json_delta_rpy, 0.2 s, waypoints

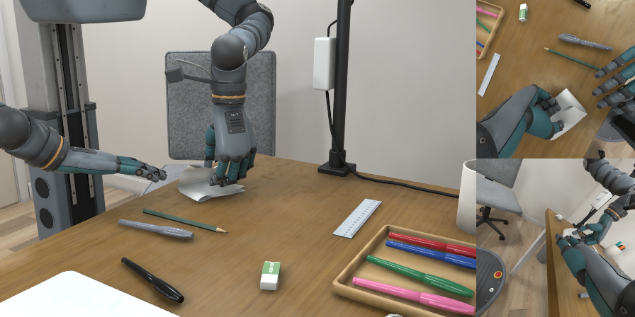R 224 -157 743, 8 21 -97, 33 92 23, 29, tips 55 104 74, 27 143 96, 5 153 102, -18 145 98, -40 123 85. L 330 0 779, -54 22 -81, -72 38 59, 19, tips 15 -30 125, 21 -65 126, 4 -63 125, -13 -63 122, -28 -64 109. Camera 869 -703 1085, -54 79 -30, 83 56 -2

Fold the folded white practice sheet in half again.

{"right": {"position": {"x": 0.1, "y": 0.2, "z": 0.0}, "thumb": {"thumb_x": 0.7, "thumb_y": 0.5, "thumb_z": 0.1}, "index": {"index_x": 0.0, "index_y": -0.1, "index_z": 0.1}, "middle": {"middle_x": 0.0, "middle_y": 0.2, "middle_z": -0.2}, "ring": {"ring_x": 0.0, "ring_y": -0.3, "ring_z": 0.0}}, "left": {"position": {"x": 1.1, "y": -0.4, "z": -0.3}, "rotation": {"roll": -2.1, "pitch": -5.8, "yaw": 0.1}, "grip": 0.18, "thumb": {"thumb_x": 0.0, "thumb_y": -1.0, "thumb_z": 0.0}, "index": {"index_x": -0.1, "index_y": 1.7, "index_z": -0.3}, "middle": {"middle_x": 0.0, "middle_y": -0.6, "middle_z": -0.2}, "ring": {"ring_x": 0.0, "ring_y": 0.2, "ring_z": 0.0}, "little": {"little_x": 0.0, "little_y": -0.6, "little_z": 0.0}}}
